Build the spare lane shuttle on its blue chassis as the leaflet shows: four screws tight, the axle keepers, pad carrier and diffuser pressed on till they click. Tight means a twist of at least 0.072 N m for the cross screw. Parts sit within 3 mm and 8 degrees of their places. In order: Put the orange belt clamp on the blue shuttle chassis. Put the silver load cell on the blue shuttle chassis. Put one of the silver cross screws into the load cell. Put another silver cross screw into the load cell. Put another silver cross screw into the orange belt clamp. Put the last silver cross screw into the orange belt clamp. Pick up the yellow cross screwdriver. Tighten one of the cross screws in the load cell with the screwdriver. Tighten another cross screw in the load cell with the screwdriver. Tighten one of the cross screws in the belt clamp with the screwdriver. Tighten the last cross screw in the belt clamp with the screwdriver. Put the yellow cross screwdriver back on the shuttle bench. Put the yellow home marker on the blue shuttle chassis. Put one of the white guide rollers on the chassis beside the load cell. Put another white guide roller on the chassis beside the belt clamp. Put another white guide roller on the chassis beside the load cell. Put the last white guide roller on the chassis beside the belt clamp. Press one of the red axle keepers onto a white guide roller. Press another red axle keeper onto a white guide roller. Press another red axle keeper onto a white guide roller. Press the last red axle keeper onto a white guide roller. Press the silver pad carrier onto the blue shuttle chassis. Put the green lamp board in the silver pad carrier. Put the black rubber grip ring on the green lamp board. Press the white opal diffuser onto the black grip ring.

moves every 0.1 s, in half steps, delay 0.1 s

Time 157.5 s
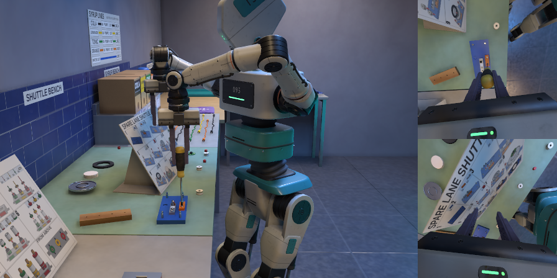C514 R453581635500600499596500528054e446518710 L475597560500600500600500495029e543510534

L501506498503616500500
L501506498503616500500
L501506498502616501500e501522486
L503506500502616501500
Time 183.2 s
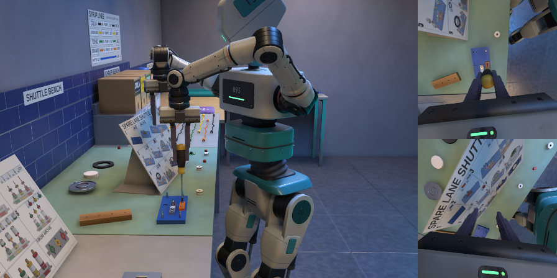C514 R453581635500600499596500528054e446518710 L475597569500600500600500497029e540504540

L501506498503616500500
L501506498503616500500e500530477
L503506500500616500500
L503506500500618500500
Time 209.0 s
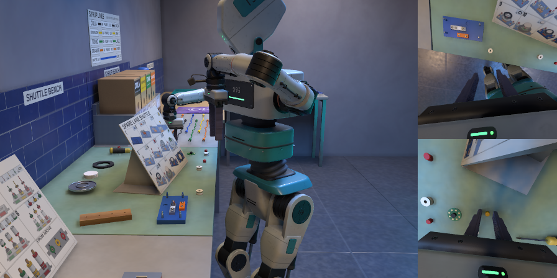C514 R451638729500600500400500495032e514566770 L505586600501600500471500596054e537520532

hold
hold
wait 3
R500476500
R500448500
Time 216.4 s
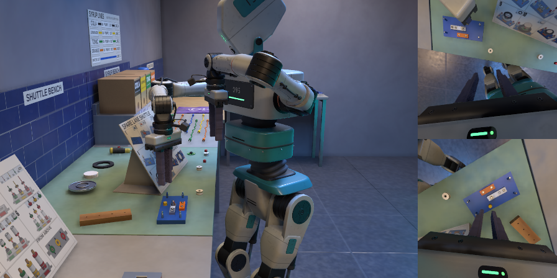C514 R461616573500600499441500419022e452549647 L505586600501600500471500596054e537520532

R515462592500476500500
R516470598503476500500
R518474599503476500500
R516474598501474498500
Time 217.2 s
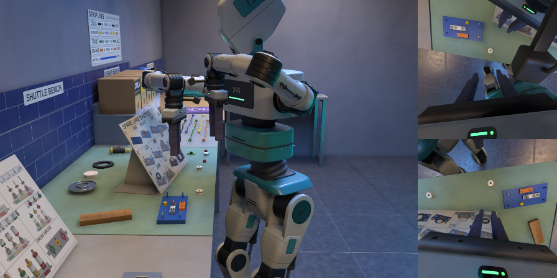C514 R467604610500600499471499404022e439542679 L505586600501600500471500596054e537520532

R501500506
R500502500
hold
B500500497
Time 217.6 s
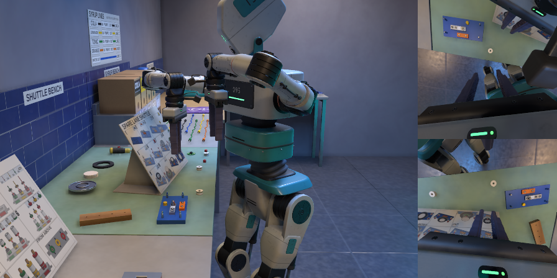C514 R468603612500600500472500404022e438541681 L505586600501600500471500596054e537520532

B500500488
B499500476
R499500502 L499500502 B498500463
B498500452
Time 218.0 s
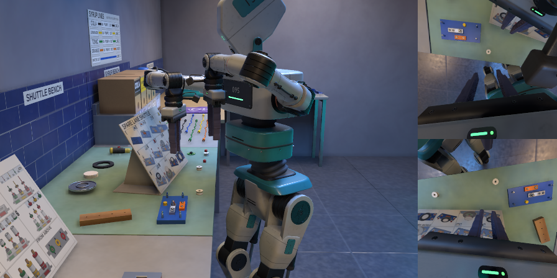C514 R466603616500600500467500406022e440541685 L503586602501600500476500597054e533520533

R500500503 B498500443
B498500436
R499500502 L499500502 B498500430
B497500425
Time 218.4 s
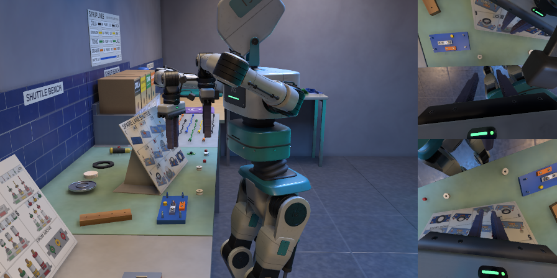C514 R463603634500600500450500413022e448541705 L496586613501600500494500600054e514520539

B497500424
B497501425
B497501428
B498500434
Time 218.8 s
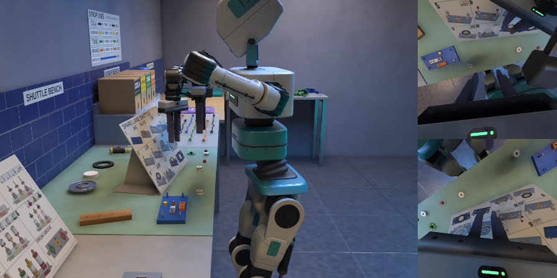C514 R463603656500600500432500427022e465541729 L490586629501600500517500598054e491520552

B498500441
B498500450
B498500460
B499500472
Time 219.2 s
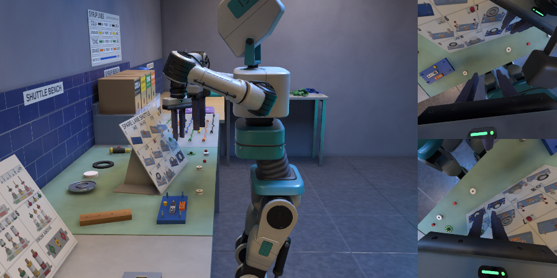C514 R466603673500600500420500440022e482541745 L489586641501600500534500594054e475520566

R500500497 L500500497 B500500484
hold
hold
hold
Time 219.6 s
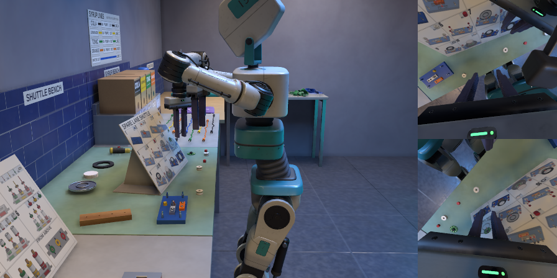C514 R467603676500600500418500443022e488541749 L489586644501600500538500593054e471520571

R500500500
hold
hold
R503500520 L499518512500496500490
R507498543 L499540527500494500500
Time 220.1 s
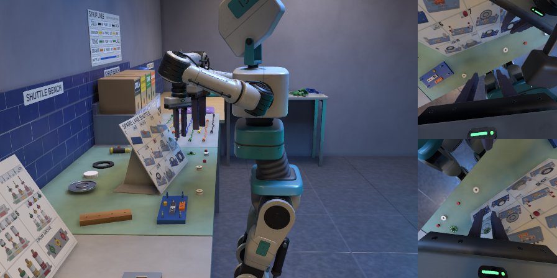C514 R467603676500600500418500443022e488541748 L489586644500600500537500593054e471520570

R510498566 L498558542500492500500
R513498578 L498570549500488500500
R516502585 L498580552502486501500
R514508587 L499582554502486501500e484530561
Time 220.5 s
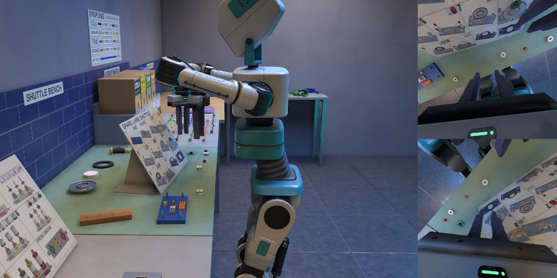C514 R470603691500600500418499443022e495542760 L488600653501600499530501595044e467525580

R511524584 L498582556502486501500e487532563
R509544577 L498580556502486501500e490538563
R506558565 L497580553502486501500e492544560
R503564552 L497576550502488501500e496542555
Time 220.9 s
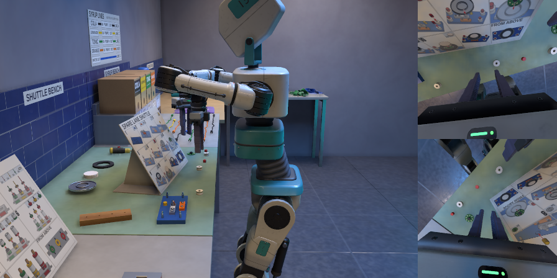C514 R472610709500600499418499443022e509546773 L488618665501600499520501598044e464533594

R501556538 L498562542502490501500
R501542528 L497546530502492501500
R501522516 L498524516
hold
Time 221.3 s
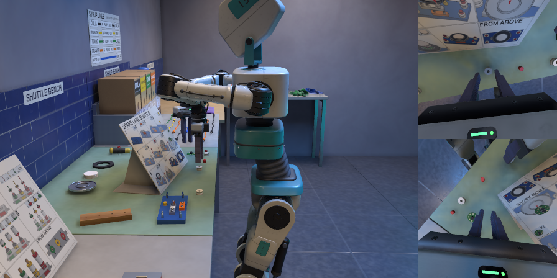C514 R473621717500600500418500443022e516552778 L487631673500600499513501599044e464541605

hold
L500500500
L500502500
L502512501
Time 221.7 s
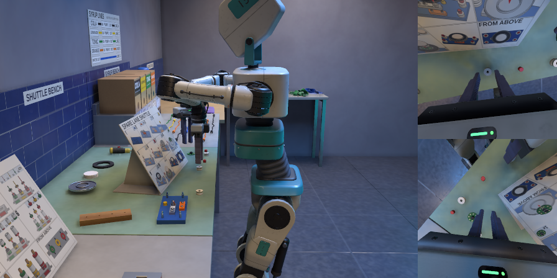C514 R473621717500600500418500443022e516552778 L487631673500600500513500599044e464541605

L500524503
L500526503
L500524500
L500522500
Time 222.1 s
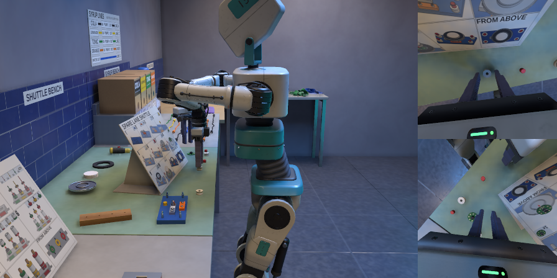C514 R473621717500600500418500443022e516552778 L488635673500600500513500599044e464544606

L500520500501498498460
L500514500501498498460
L498508499502500501460
hold
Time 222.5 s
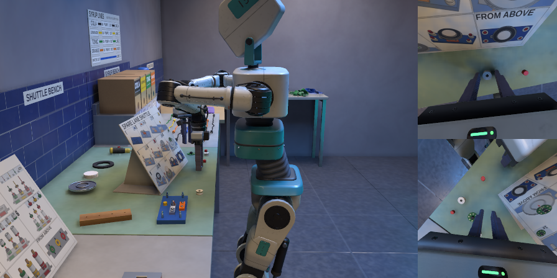C514 R473621717500600500418500443022e516552778 L488639673501600500512500599044e464546606

hold
L500500500500500500471
hold
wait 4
R515506507500502500522 L501476498
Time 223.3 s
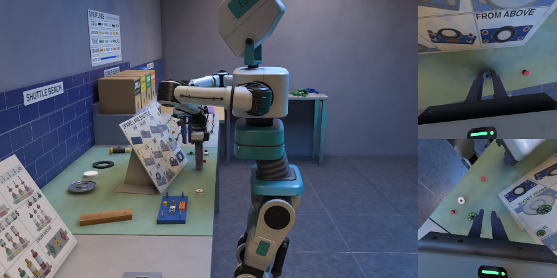C514 R473621717500600500418500443022e516552778 L487639673500600501512499599025e464546606

R533514515500506500500 L500452493500498500500
R552522524500508500500 L497440470498490499500
R560526531500510500500 L496444446498478499500
R564528531500510500500 L491464423500470500500
